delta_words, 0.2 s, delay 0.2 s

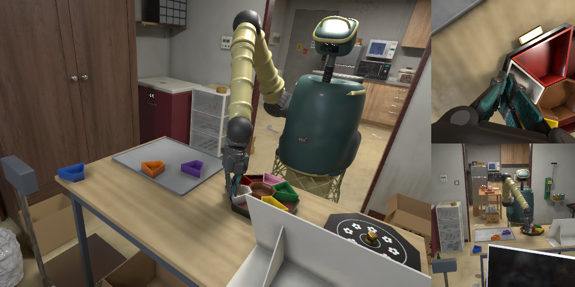R 104 509 755, 0 100 0, 98 0 18, 2. Camera 565, 4 40 91, 100 -9 0

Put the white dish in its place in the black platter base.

R right 0 open 20
